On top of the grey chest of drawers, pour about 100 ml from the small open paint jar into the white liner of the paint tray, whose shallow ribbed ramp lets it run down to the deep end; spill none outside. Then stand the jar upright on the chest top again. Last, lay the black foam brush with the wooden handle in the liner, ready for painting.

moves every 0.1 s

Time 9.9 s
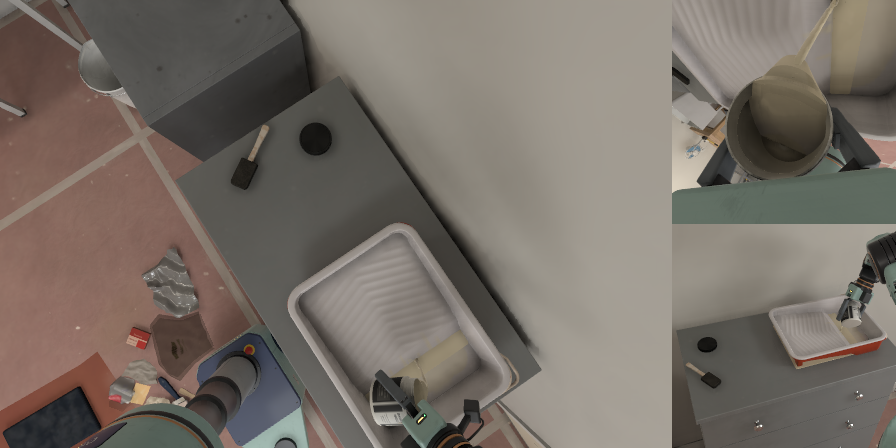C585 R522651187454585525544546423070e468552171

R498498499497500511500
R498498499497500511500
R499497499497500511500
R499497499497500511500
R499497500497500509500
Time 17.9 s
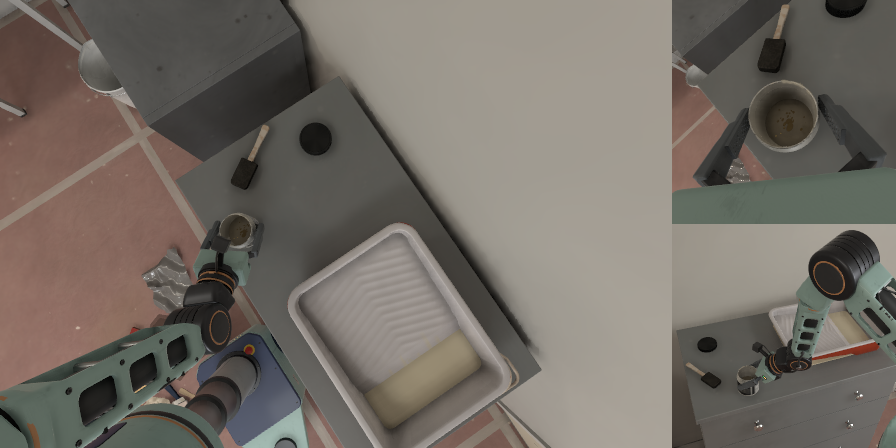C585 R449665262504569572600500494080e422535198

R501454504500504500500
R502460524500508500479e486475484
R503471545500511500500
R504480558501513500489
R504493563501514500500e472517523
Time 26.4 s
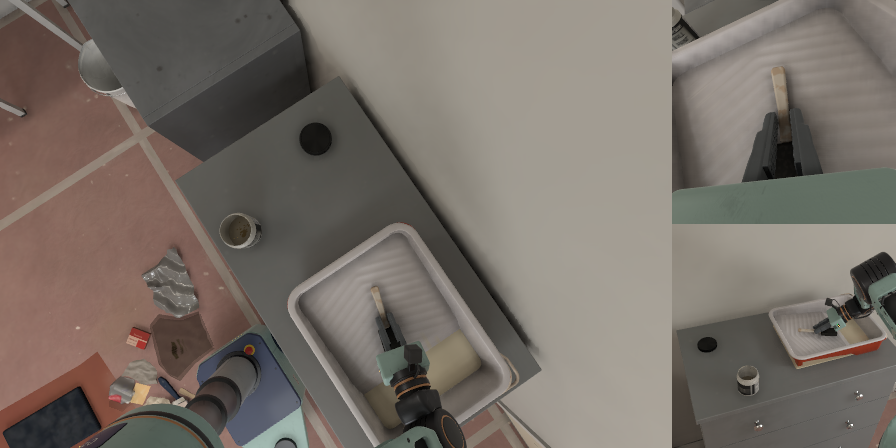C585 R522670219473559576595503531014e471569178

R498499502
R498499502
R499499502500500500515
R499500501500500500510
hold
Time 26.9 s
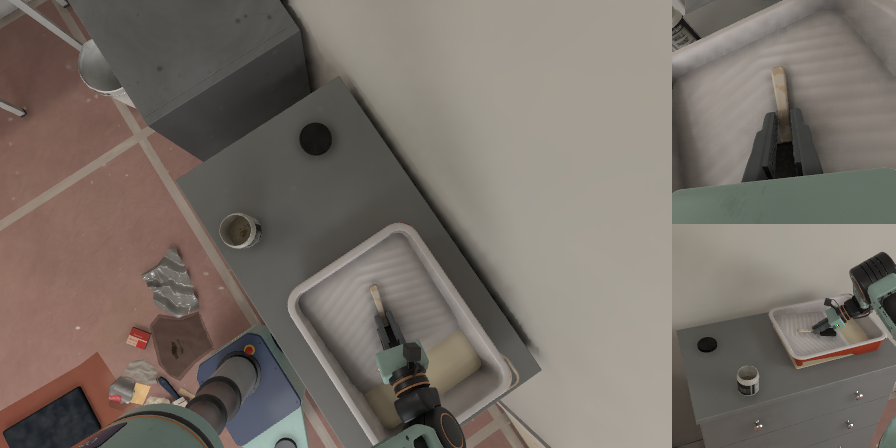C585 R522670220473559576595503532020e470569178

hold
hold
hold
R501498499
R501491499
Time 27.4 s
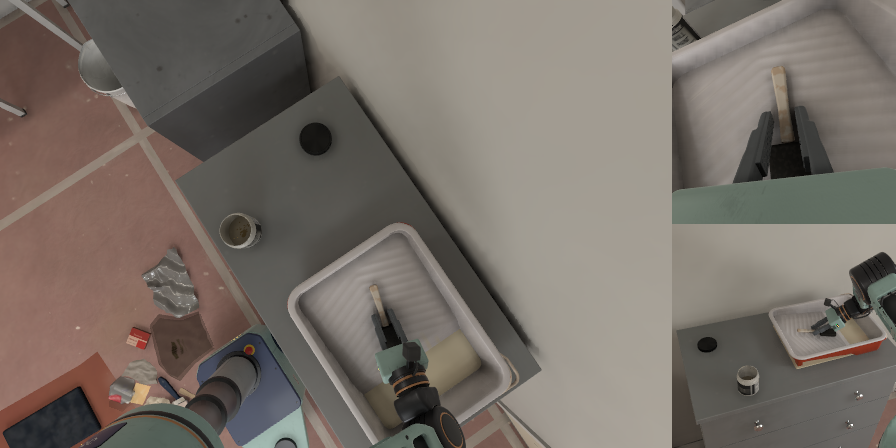C585 R521670220473559576595503532024e470569178

R501482499500500500506
R501470497
R502462493500500500521e492474499
R504451487e491467495
R506444482500500500512e491465492
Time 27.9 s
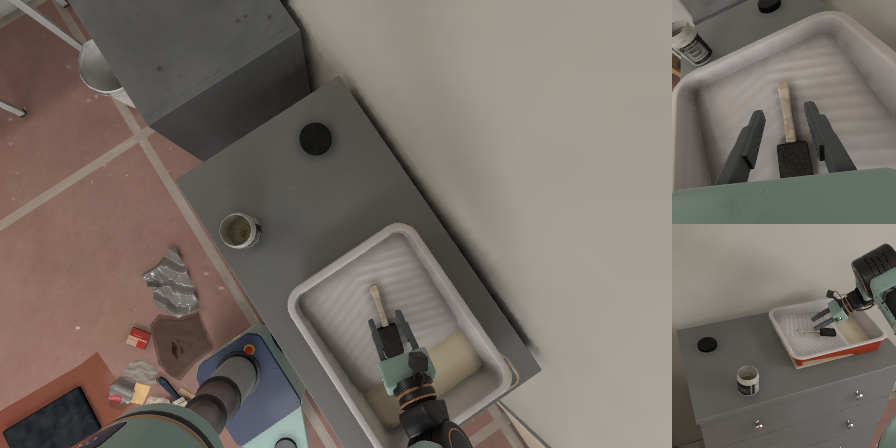C585 R522659219473559576595503532045e468561177

R507443479
R508447479500500500505
R506458483
R504469488
R503481492
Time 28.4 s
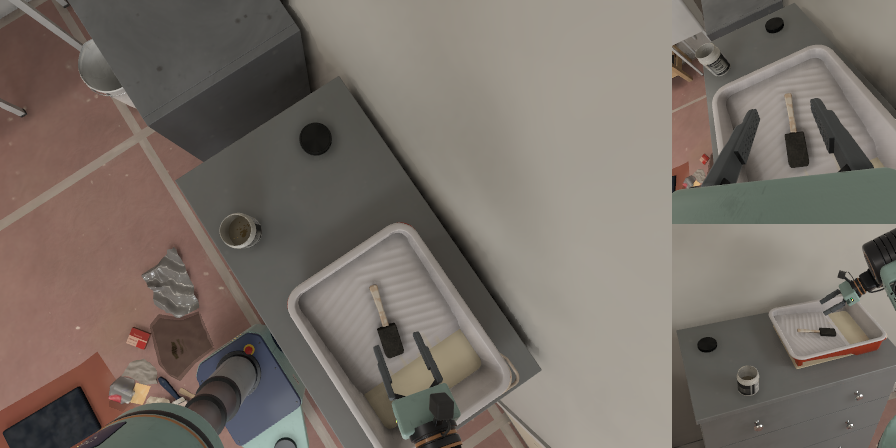C585 R525640212473559576595503531060e465549173

hold
hold
hold
hold
hold
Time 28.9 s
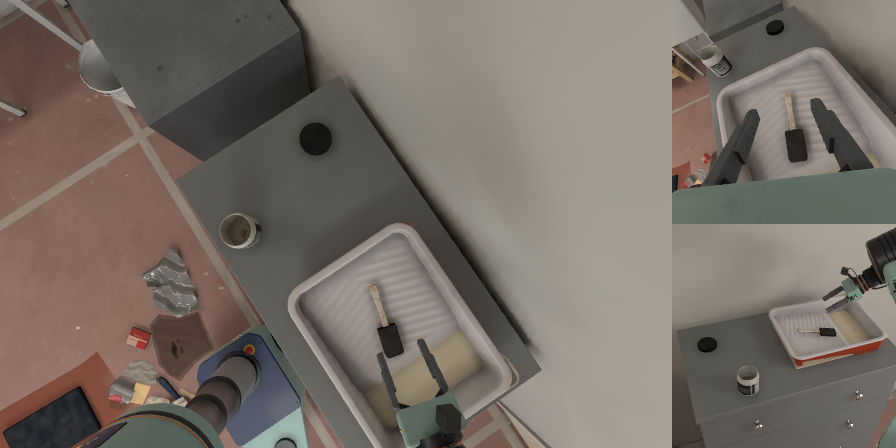C585 R525638210473559576595503531060e465548172

hold
hold
R498499502
hold
R498499503
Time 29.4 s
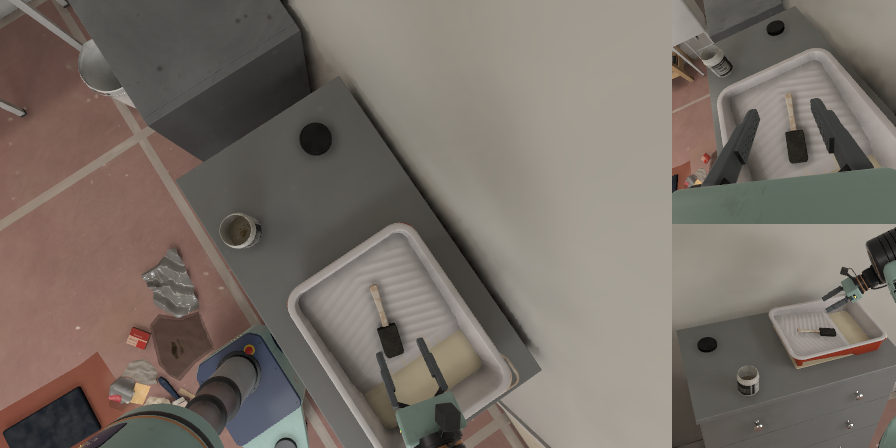C585 R525637211473559576595503532060e465547172

hold
R501500499
hold
hold
hold
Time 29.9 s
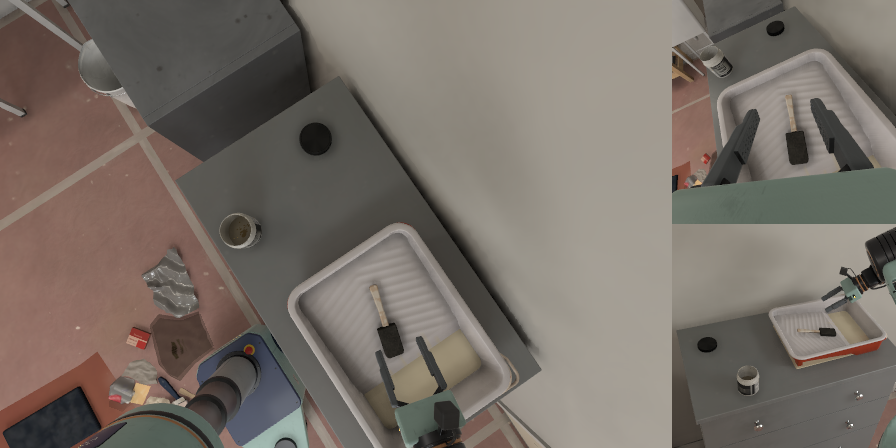C585 R525637211473559576595503531060e465547172

hold
hold
hold
hold
hold
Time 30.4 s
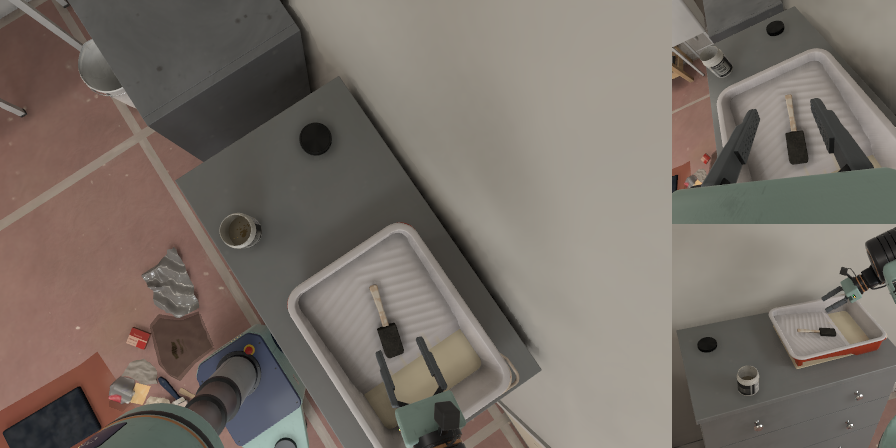C585 R525638211473559576595503531060e465547172

hold
hold
hold
hold
hold
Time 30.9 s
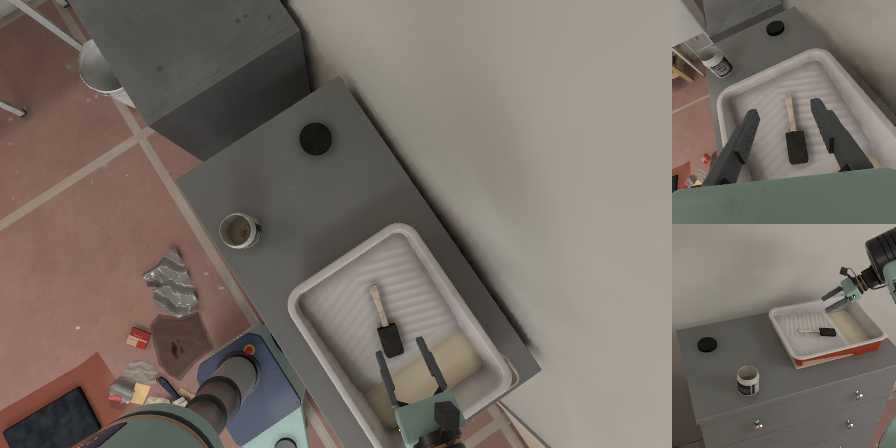C585 R525638211473559576595503531060e465547172

hold
hold
hold
hold
hold
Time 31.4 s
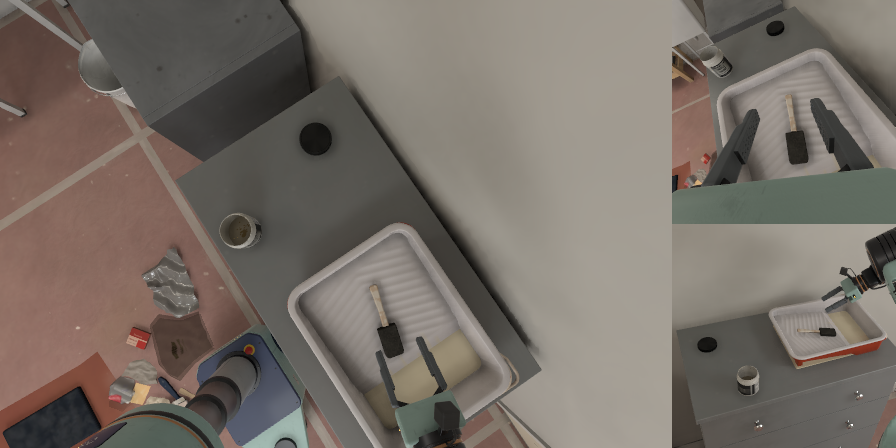C585 R525638211473559576595503531060e465547172

done
